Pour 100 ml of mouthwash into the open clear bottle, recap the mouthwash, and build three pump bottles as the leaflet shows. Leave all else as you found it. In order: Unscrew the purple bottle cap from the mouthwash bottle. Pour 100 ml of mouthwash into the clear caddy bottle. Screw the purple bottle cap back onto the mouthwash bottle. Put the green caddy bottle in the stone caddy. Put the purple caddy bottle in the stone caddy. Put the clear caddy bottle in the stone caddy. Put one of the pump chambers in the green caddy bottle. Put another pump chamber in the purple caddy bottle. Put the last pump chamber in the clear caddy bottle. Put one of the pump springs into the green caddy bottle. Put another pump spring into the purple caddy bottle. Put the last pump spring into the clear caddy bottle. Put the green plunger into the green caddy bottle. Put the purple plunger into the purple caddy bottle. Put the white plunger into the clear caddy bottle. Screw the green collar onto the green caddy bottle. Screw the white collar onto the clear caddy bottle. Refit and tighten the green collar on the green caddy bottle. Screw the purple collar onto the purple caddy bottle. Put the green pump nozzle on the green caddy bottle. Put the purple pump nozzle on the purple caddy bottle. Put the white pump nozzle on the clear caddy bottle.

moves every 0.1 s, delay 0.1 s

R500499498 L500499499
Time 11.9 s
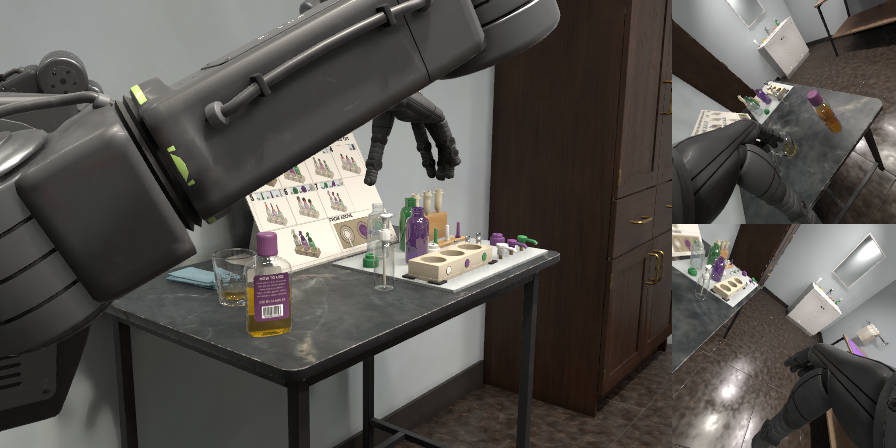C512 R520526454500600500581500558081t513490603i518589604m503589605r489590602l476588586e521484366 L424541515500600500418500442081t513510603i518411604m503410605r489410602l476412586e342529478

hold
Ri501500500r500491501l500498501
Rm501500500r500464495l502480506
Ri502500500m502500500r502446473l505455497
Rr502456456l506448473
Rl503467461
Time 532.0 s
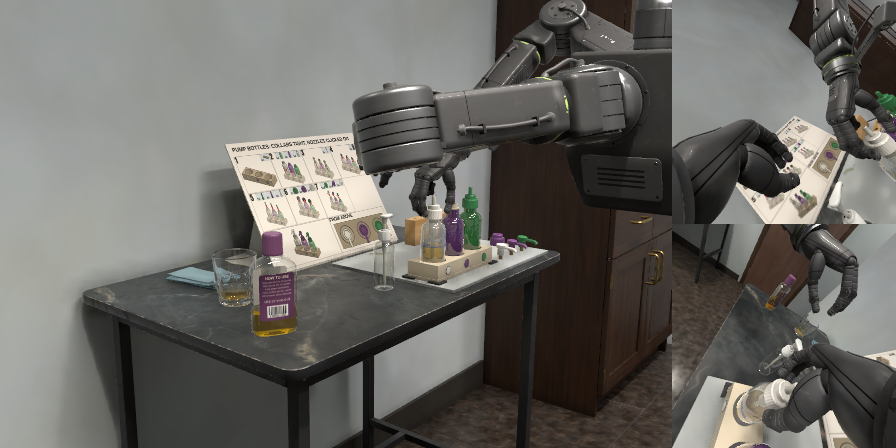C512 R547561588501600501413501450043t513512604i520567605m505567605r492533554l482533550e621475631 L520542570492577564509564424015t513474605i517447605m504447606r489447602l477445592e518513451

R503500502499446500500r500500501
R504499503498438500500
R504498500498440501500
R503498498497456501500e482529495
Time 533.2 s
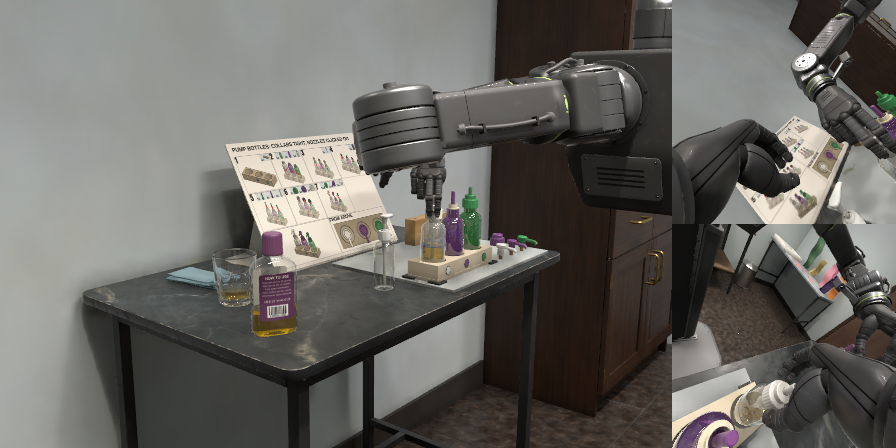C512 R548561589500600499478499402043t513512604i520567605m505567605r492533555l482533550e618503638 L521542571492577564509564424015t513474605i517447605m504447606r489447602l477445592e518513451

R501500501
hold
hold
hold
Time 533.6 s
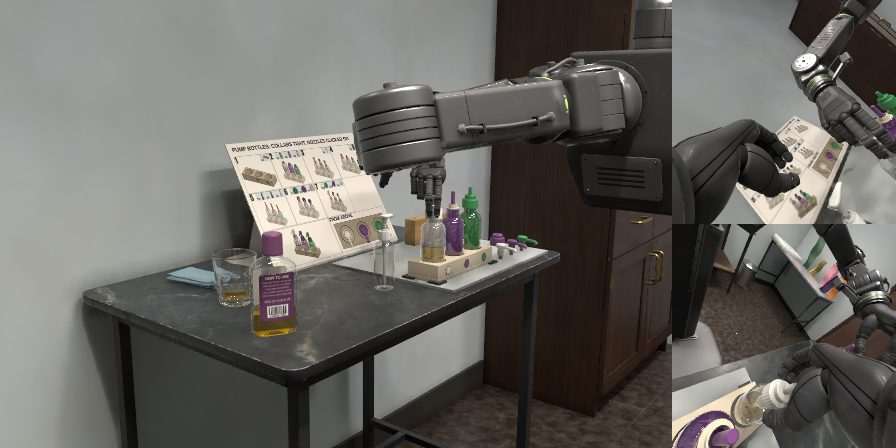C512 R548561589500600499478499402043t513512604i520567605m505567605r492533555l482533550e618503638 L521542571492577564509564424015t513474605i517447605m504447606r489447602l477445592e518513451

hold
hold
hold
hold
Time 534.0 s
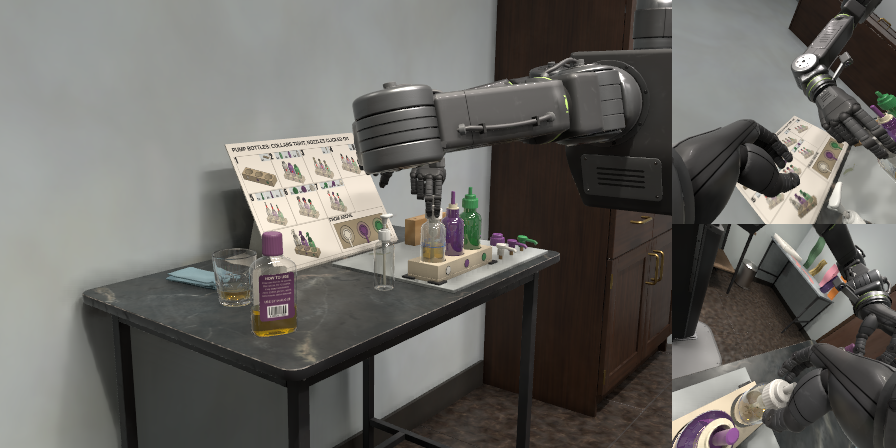C512 R548561589500600499478500402043t513512604i520567605m505567605r492533555l482533550e618503638 L521542571492577564509564424015t513474605i517447605m504447606r489447602l477445592e518513451

hold
hold
hold
hold
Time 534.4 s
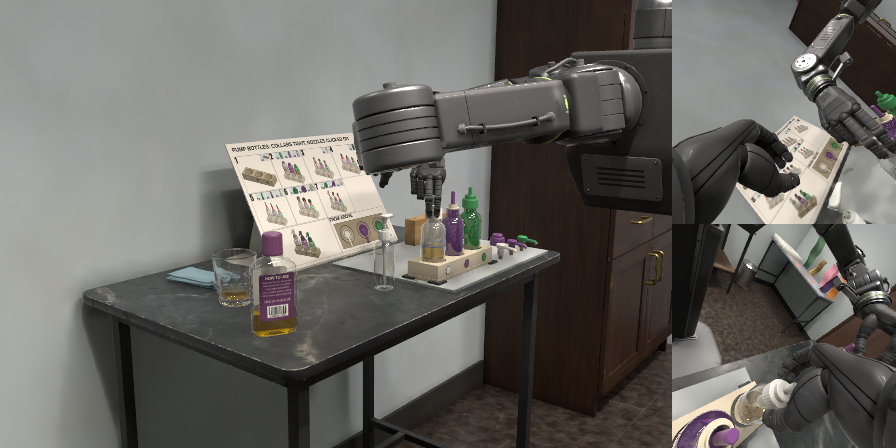C512 R548561589500600499478500402043t513512604i520567605m505567605r492533555l482533550e618503638 L521542571492577564509564424015t513474605i517447605m504447606r489447602l477445592e518513451

hold
R501499500501500500500t500502500i500498500m500498500
Rt500505500i500495500m500495500
Rm500495500
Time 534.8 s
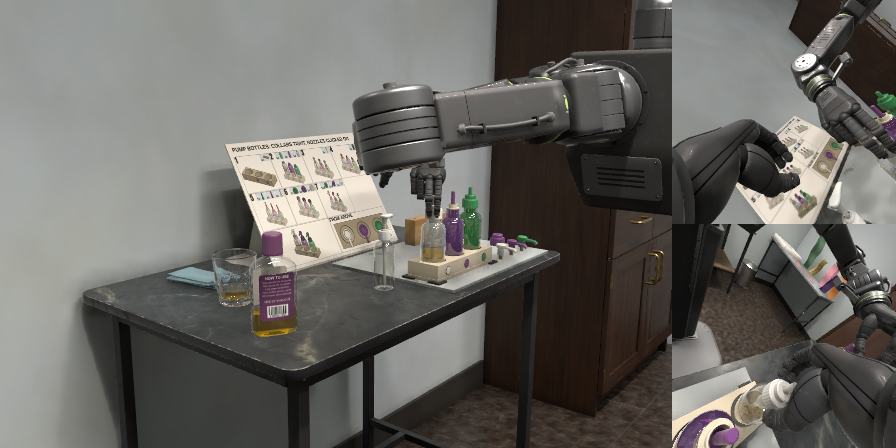C512 R548561589500600500478500402039t513513604i520565605m505565605r492533555l482533550e618503637 L521542571492577564509564424015t513474605i517447605m504447606r489447602l477445592e518513451

Rt500505500i500495500m500495500
R501501500t500504500i500495500m500495500
R501502500t500504500i500495500m500495500
R501504500t500501500m500499500
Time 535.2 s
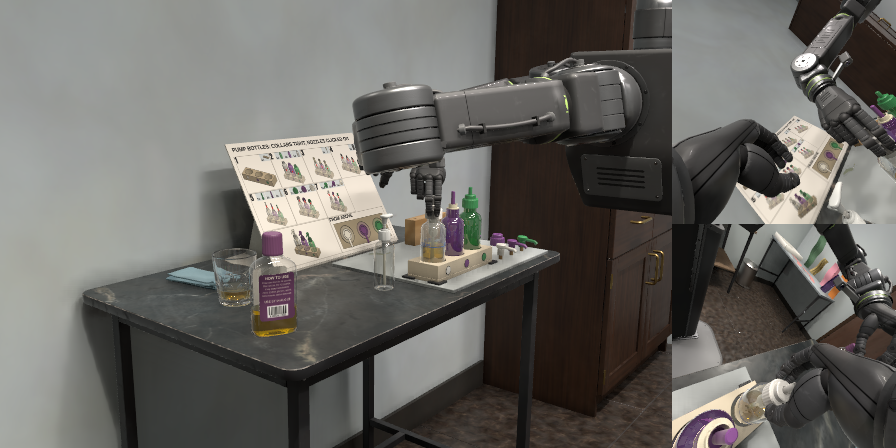C512 R548561589500600500478500402029t513517604i520559605m505560606r492533555l482533550e618503637 L521542571492577564509564424015t513474605i517447605m504447606r489447602l477445592e518513451

R501505500500502500500t501520495i499491498m500491497r500501499l501500499
R501505500500510500500t504539482i498482493m499481491r500500498l501500498
R501504500500521500500t507549470i497475489m499475487r500500497
R501503501500536501500t507546473i497477490m499476488l501500498
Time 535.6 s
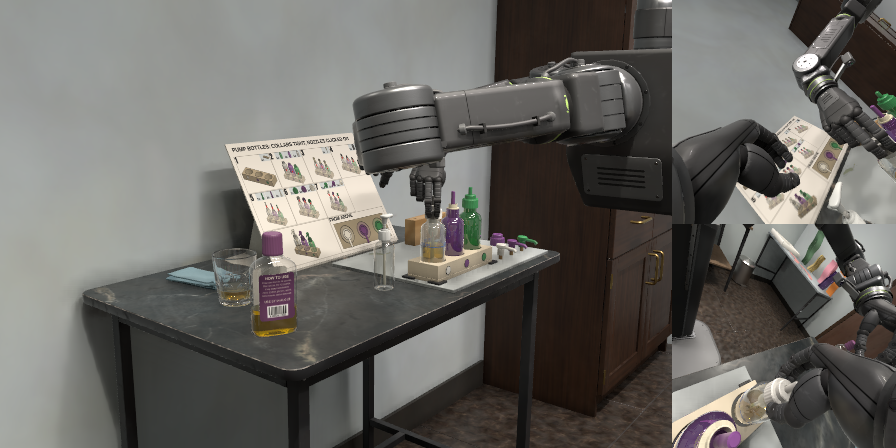C512 R548562589500600500469501405024t513521604i520557605m504558604r492534553l482533548e619503638 L521542571492577564509564424015t513474605i517447605m504447606r489447602l477445592e518513451

R501503500500548501500t506544474i497475490m500476488r500500498l500500498e518467504
R501502500500551501500t505541478i497477491m502478490r500500498
R501502500499548501500t503535484i498481494m503482493r500500498l500500498
R501502500499544501500t501528489i503484496m503486495r500500498
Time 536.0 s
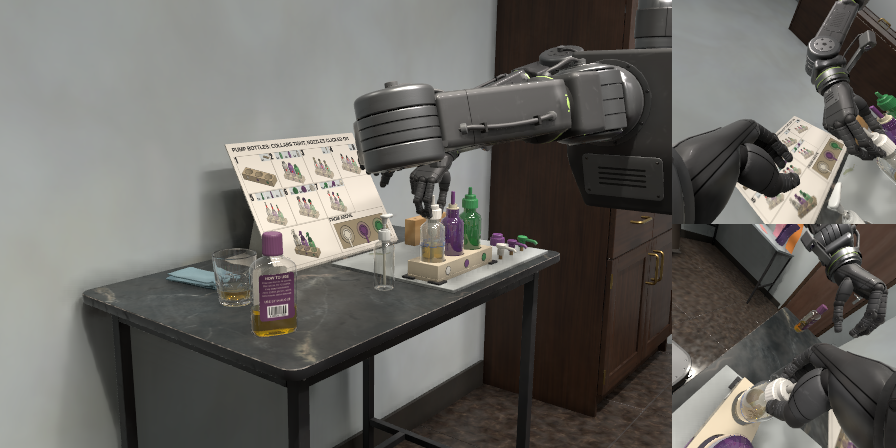C512 R548562589500600502426501433024t515521604i517558605m501557604r492533551l482533546e623490638 L521542570492577564509564424015t513474605i517447605m504447606r489447602l477445592e518513452

R502503500498543500500t498520494i501489498m504490497r500500498l500501498e496471489
R502503500499544500500t497512497i499493499m501493498r500500498e499502500
R501503501499548501500t498508498i499495499m501495499r500501498l500501498
R500502502500554502500t502506499i499497499m500496499
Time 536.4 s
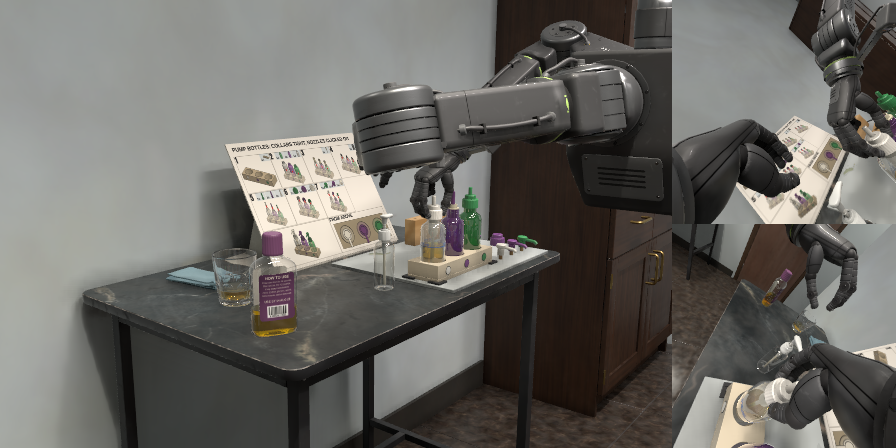C512 R548562589502600501403502474026t509520604i521557605m505559605r492534548l482534544e623485636 L520542570492577564509564424015t513474605i517447605m504447606r489447602l477445592e518513452

R500502502500560502500t504506499l500501499e479520496
R500502501500563502500t505513498i498495499m500493498r499502500l500501501e467508485
R500502500500564502500t505525493i498489497m500487496r499501501l500500501e456489470
R501502499501564501500t506538483i497481493m499480492e449471455
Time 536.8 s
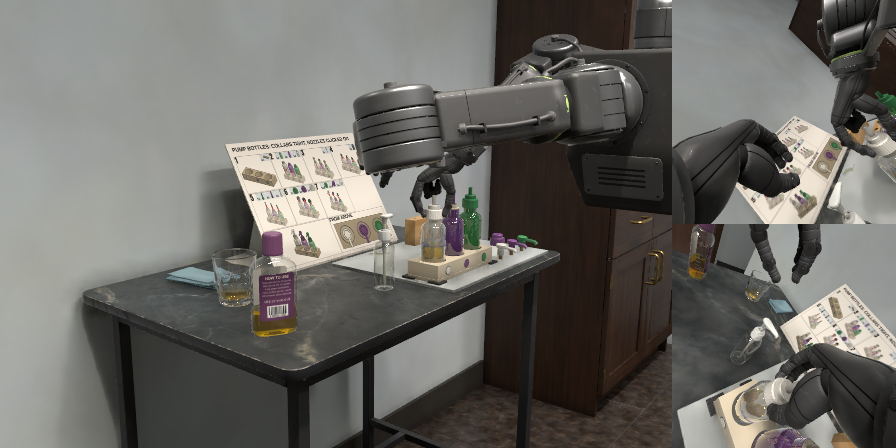C512 R548563589501600499408502540026t512520604i520558605m505559605r491535548l482535544e615488633 L521542571492577564509564424015t513474605i517447605m504447606r489447602l477445592e518513452

R502502500502558501500t507543477i497477491m499477490r500501500e452462447
R502502501502541501500t506541479i497478492m499479490r500501499l500501499e466470457
Rt506538482i497480493m499480491
Rt507532486i496484494m498483493r500500499
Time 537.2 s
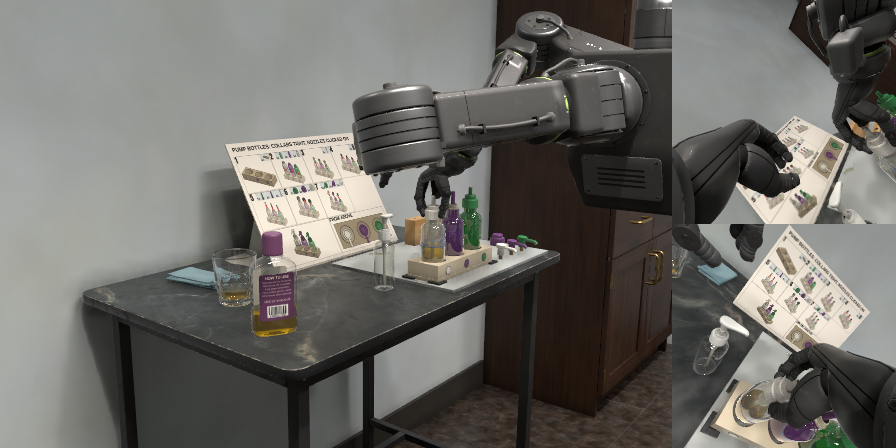C512 R547563589500600500439500579024t510521604i521557605m504558605r491536548l482535543e603478619 L520542570492577564509564424015t513474605i517447605m504447606r489447602l477445592e518513452

Rt506524491i497487496m501487495r500500499l500500499
Rt505517495i498491498m501491497
Rt503511498i498494499m501494499
Rt502508498i498495499m501496499
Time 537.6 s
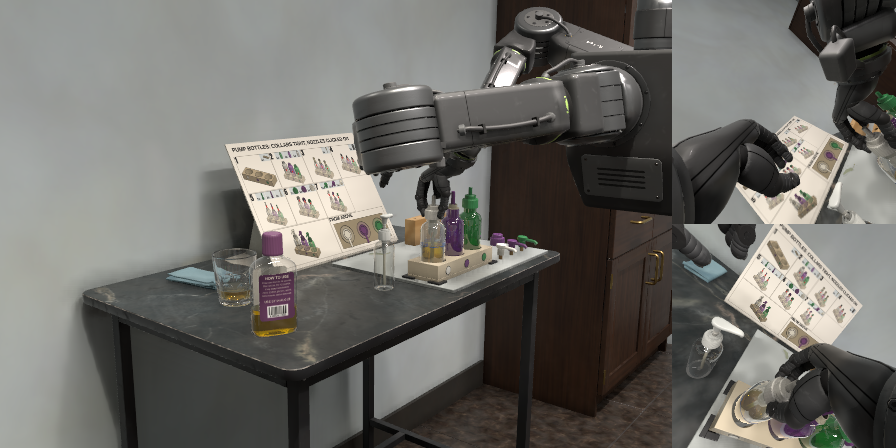C512 R548563589500600500441500581026t513519604i521558605m505558605r491536547l481535543e603478619 L521542571492577564509564424015t513474605i517447605m504447606r489447602l477445592e518513452

Rt501507499i498495499m500496499
Rt501509499m500495499
Rt502518496i499491498m500491498r500500501l501500501
R502500500t502514497i499493498m500493498
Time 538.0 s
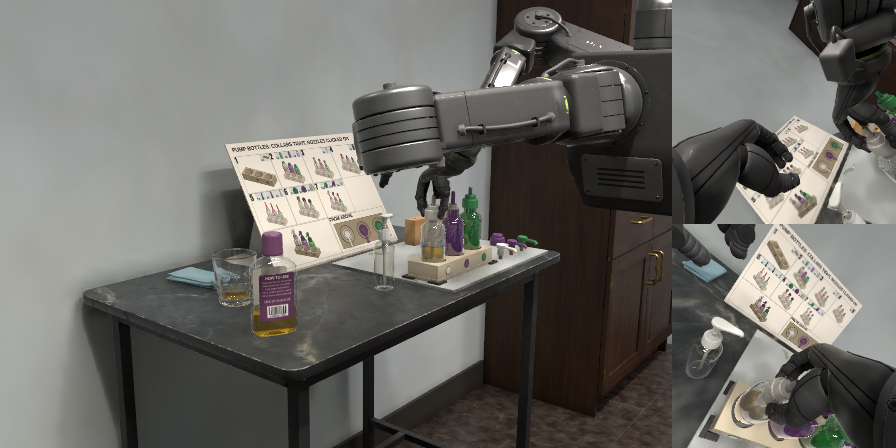C512 R547563589500600500441500581027t513519604i520558605m505558605r491536547l481535543e603477619 L521542571492577564509564424015t513474605i517447605m504447606r489447602l477445592e518513452

R502497500500501500500t500503499i500498499m500499499r500499500l500499500
R501494500500499500500t500499500i500501500m500501500r500500499l499500499
R501494500500493500500t500498500i500502500m500502500
R501495500500483500500t500498500i499502500m500502500
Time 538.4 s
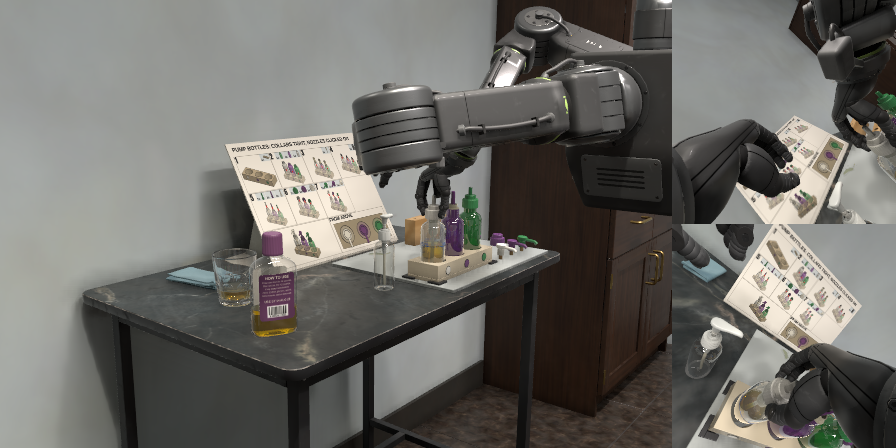C512 R547562589500600500440500580030t513517604i520559605m505560605r492536547l481535542e604477619 L520542571492577564509564424015t513474605i517447605m504447606r489447602l477445592e518513452

R501497500500467500500t500497500i499503500m500503500e521496517
R502499500500452500500t500494500i500507500m500506500r500500501l501499502
R502499500500441500500t500495500m500506500r500499503e536497526
R502500500500437500500t500497500r500497504l501498505
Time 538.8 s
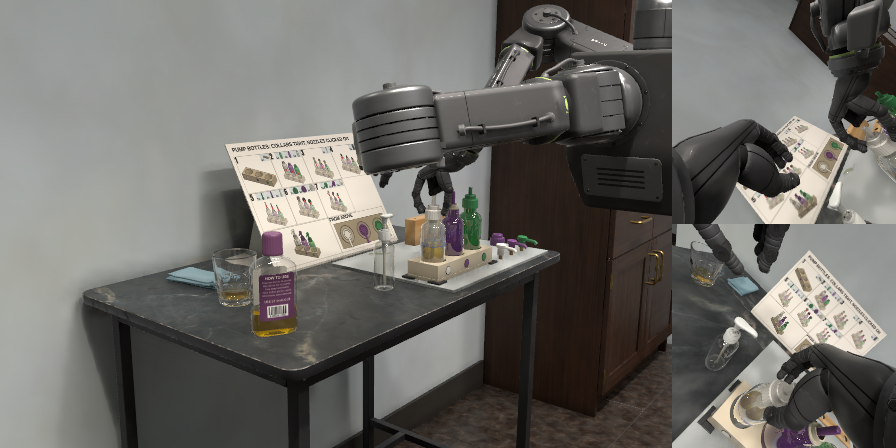C512 R547561589501600500411500546041t513512604i520565605m505565605r492535548l481534544e611476625 L521542571492577564509564424015t513474605i517447605m504447606r489447602l477445592e518513451

R503499499500435500500r500499505l501499503e533500521
R503499499499438500500e525500515
R502499499499447501500r500500503l500500501
R500498501499457502500l500500501e503488495
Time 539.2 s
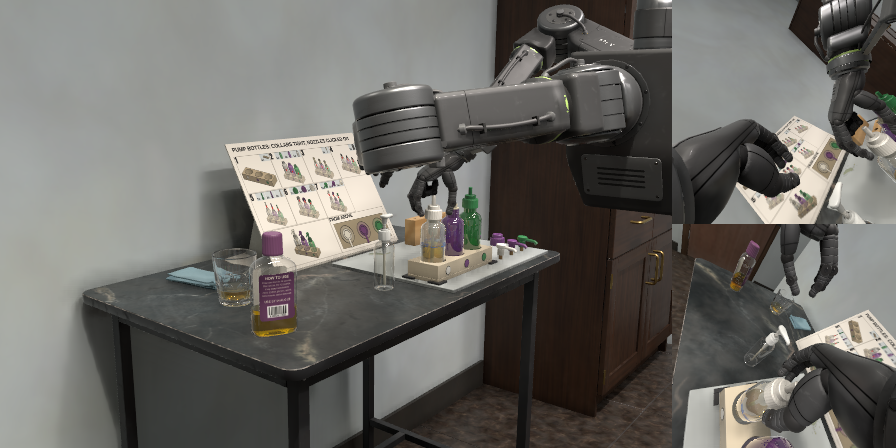C512 R548562589502600501402502480043t513511604i520567605m505567605r492534553l482533547e620475630 L521542571492577564509564424015t513474605i517447605m504447606r489447602l477445592e518513451

R499498501499464502500r500500502l500500501e504505505
R498498500499466502500l500500501e512539524
R499499500499458501500l500500501e515573535
R502500501499449500500r500500501l500500501
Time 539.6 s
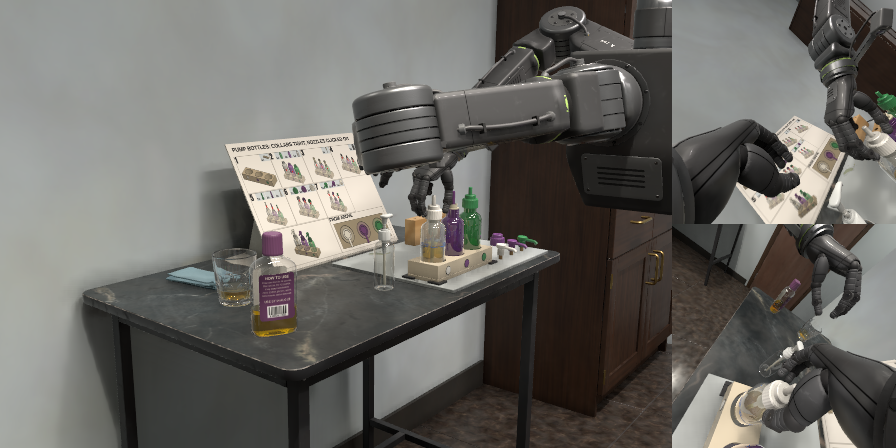C512 R547561589501600502418501442043t513511604i520567605m505567605r492534555l482533548e622482635 L520542570492577564509564424015t513474605i517447605m504447606r489447602l477445592e518513451

R504499502499440500500l501500501
R504498500498439500500l501500501
R503498498498454501500
Rl500500501
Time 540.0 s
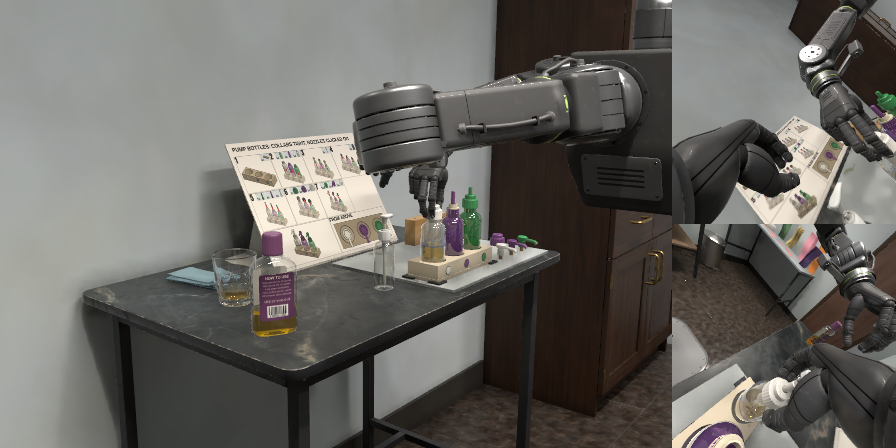C512 R548561589501600501467501406043t513511604i520567605m505567605r492534555l482533549e620502638 L521542571492577564509564424015t513474605i517447605m504447606r489447602l477445592e518513451

R501500499499489501500
hold
hold
hold
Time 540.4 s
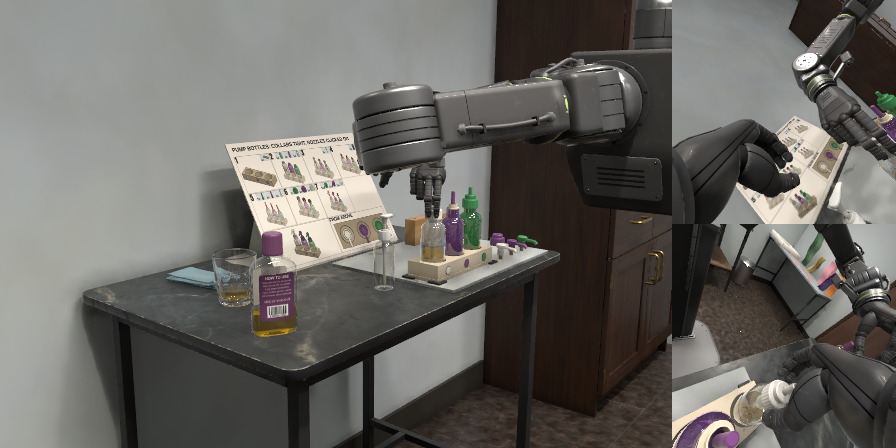C512 R548561589500600500476500403043t513511604i520567605m505567605r492534555l482533550e619504638 L521542571492577564509564424015t513474605i517447605m504447606r489447602l477445592e518513451

hold
hold
R502499500
hold
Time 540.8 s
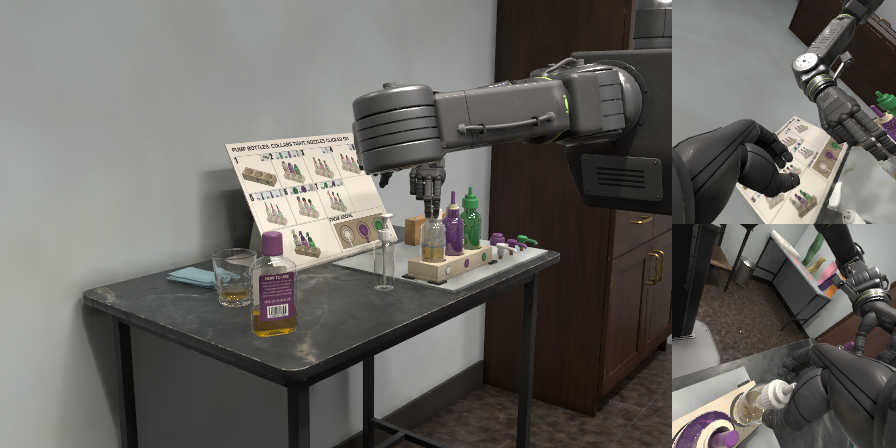C512 R548561589500600500476500403043t513511604i520567605m505567605r492534555l482533550e619504638 L521542571492577564509564424015t513474605i517447605m504447606r489447602l477445592e518513451

hold
hold
hold
hold
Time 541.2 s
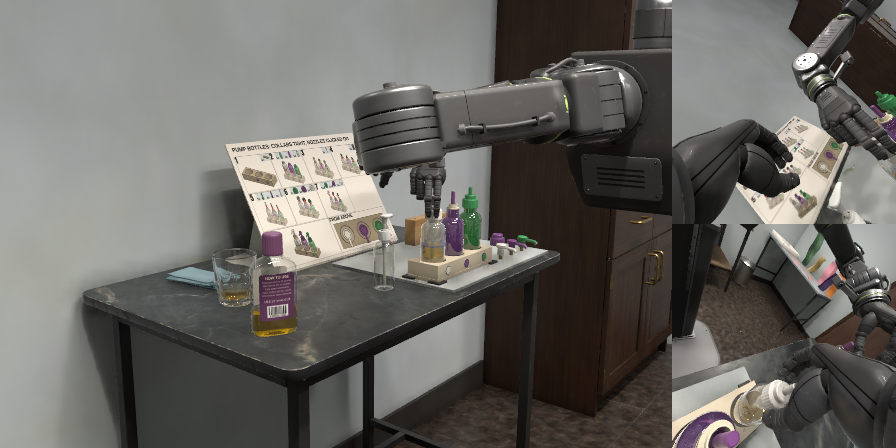C512 R548561589500600500476500403043t513511604i520567605m505567605r492534555l482533550e619504638 L521542571492577564509564424015t513474605i517447605m504447606r489447602l477445592e518513451

hold
hold
Rt500505500i500495500m500495500
R501500501t500510500
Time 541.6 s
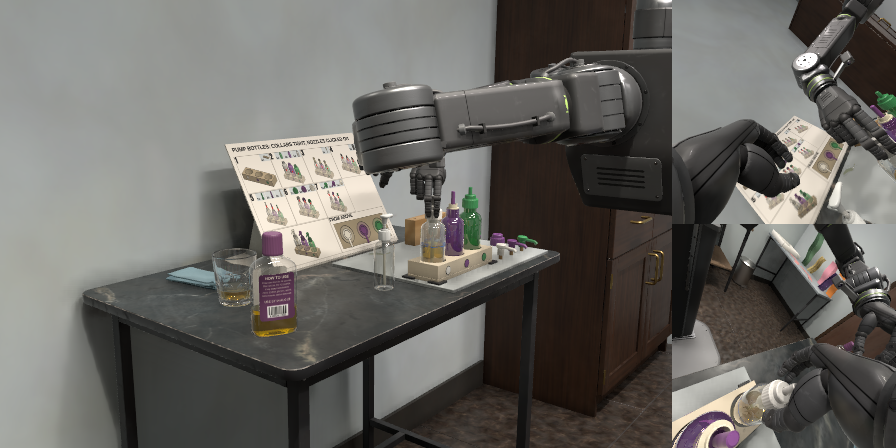C512 R548561589500600500476500403042t513512604i520566605m505566605r492534555l482533550e619504638 L521542571492577564509564424015t513474605i517447605m504447606r489447602l477445592e518513451

Rt500505500i500495500m500495500
Rt500504500i500495500m500495500
R501500500t500504500i500495500m500495500
R501501500t500510498i499496499m500496498e498498499
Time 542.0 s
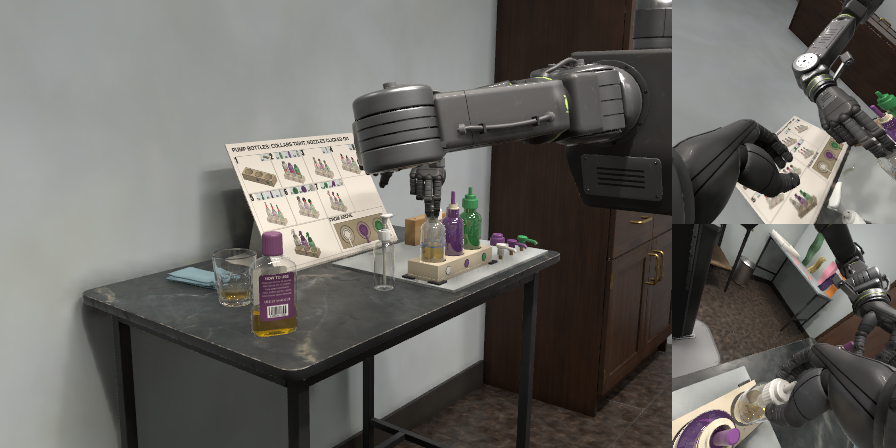C512 R548561589500600500476500403029t513518605i520559605m505560606r492534555l482533550e619504638 L521542571492577564509564424015t513474605i517447605m504447606r489447602l477445592e518513451

R501503500t503531488i498487496m499487494r500500498l500500498
R501505500500502500500t506546474i497478491m499478489
R501505500500510500500t507547470i497475490m499475488r500500497l501500498
R501504500500521500500t507547469i497472488m500473487l501501498
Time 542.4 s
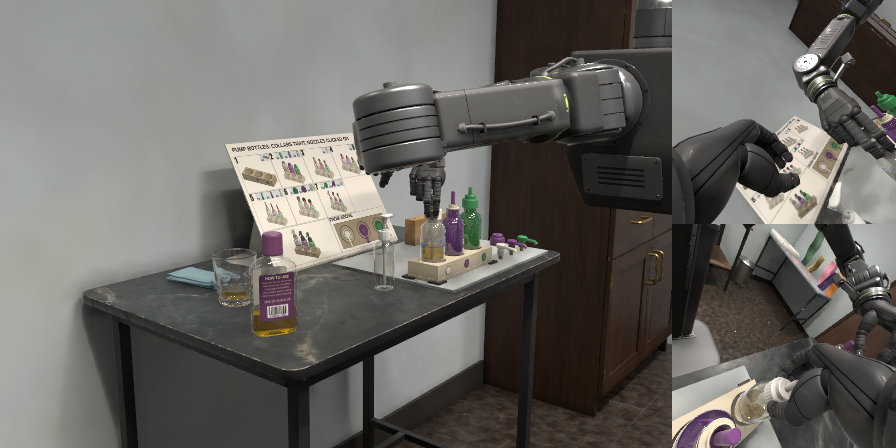C512 R548562589500600500473500404025t513522604i518559605m505559604r492534553l482533548e619504638 L521542571492577564509564424015t513474605i517447605m504447606r489447602l477445592e518512451

R501504500501536500500t506545472i498473489m499475488r500500498e515480505
R500504500501548500500t505540478i500477492m500479491r500500498l500500498e515464502
R501504500500550500500t503535483i497482494m500482493r500500498l500500498e510452496
R501504500499547501500t504529489i495488497m497486496r500500498e500443486
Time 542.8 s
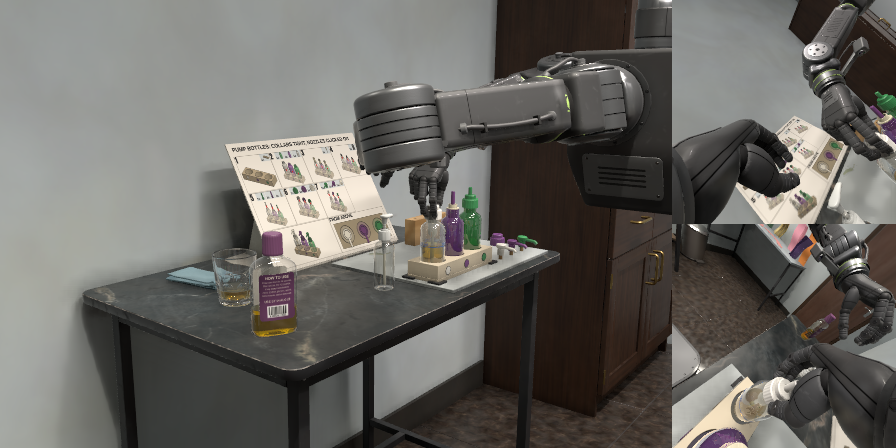C512 R547562589500600502434502425024t511521604i522557605m505559604r492534551l482534546e623494639 L521542571492577564509564424015t513474605i517447605m504447606r489447602l477445592e518513452

R502504500498544501500t505520493i497492498m500490497r500500498l500500498e493447481
R503505500498543500500t505512497i498496499m500494499r500500498e495473489
R503505500499545500500t504508498i498497499m500496499r500501498l500501498e499504501
R501504501499549500500i499496499m500495499
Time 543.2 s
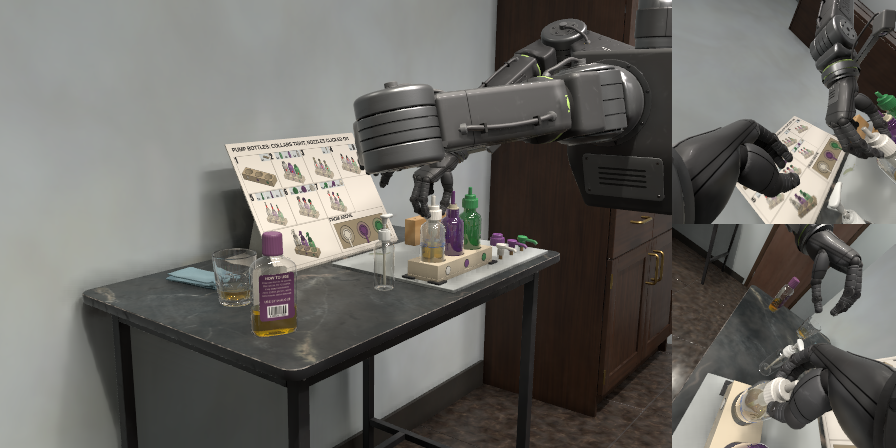C512 R548562589502600501407502464026t513520604i520559605m505560605r492534549l482534544e623482635 L521542570492577564509564424015t513474605i517447605m504447606r489447602l477445592e518513452

R500503502500555502500t502515496i499492498m500492498
R499502502500560503500t503529490i498484496m500485495r499501500l500500501e479520496
R500502501501562502500t506543476i497476491m499477490e466508484
R500502501501563502500t507548469i496472488m499474487e456491471
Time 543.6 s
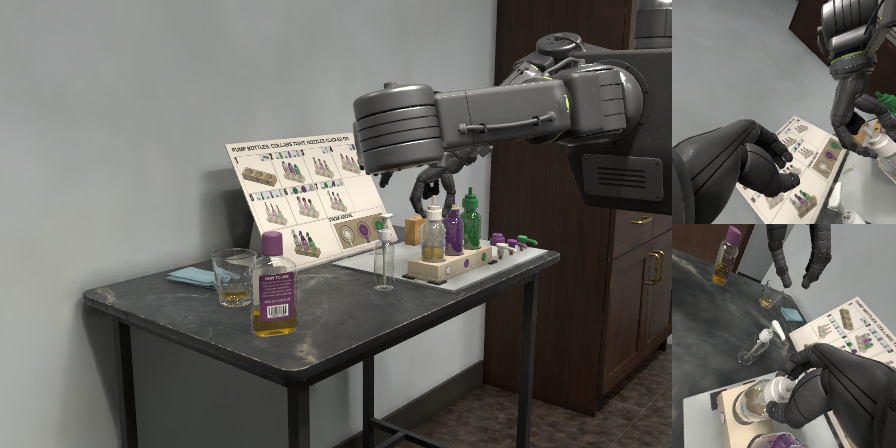C512 R548563589501600499403501525024t513521604i521558605m503558604r491535548l482535544e618489635 L521542571492577564509564424015t513474605i517447605m504447606r489447602l477445592e518513452

R501502500501563501500t507547470i496473489m501475488r500501499l500500499e451474457
R501502501501556501500t506545473i495475490m503478489e454468451
R502502501502539501500t505541478i496479492m501480491l500501499
Rt504534485i496483495m503484494r500501499
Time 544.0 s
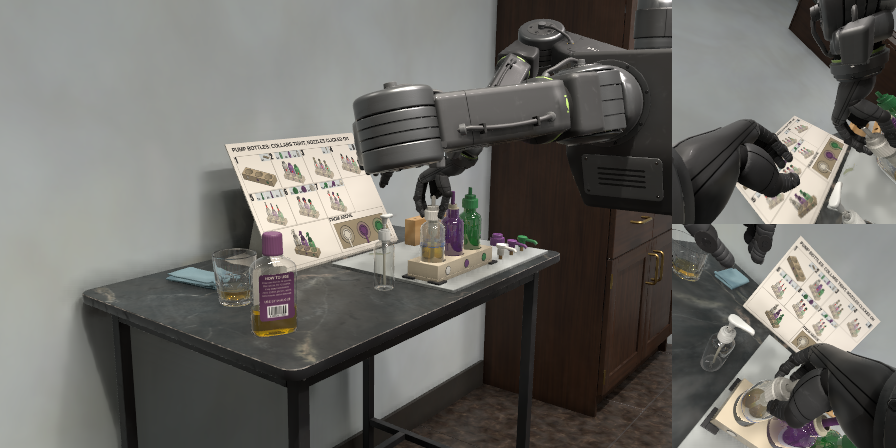C512 R548563589500600499435501576022t512522604i525557605m499556604r491536547l481535543e605480622 L521542570492577564509564424015t513474605i517447605m504447606r489447602l477445592e518513452

Rt503526490i493487496m505489496r500501499l500501499
Rt503518495i497490497m505492497
Rt501511498i498493498m503495498
R501502501t501508499i498495499m502497499
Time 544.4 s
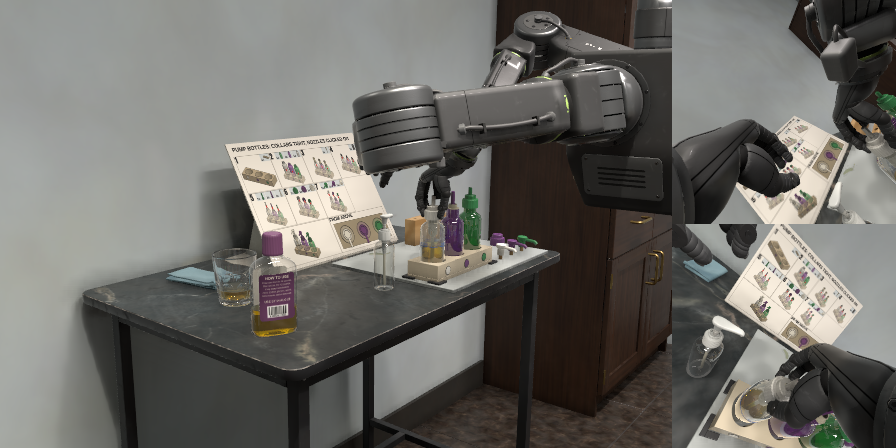C512 R548563589500600500441500581025t513520604i521558605m504558605r491537546l481536542e603479620 L521542571492577564509564424015t513474605i517447605m504447606r489447602l477445592e518513452

Rt500507499i498496500m502498500l501499501
Rt501510498i498495499m501497499r500499501
Rt501517496i498491498m501493498
Rt503526491i498486496m500488496l500500501
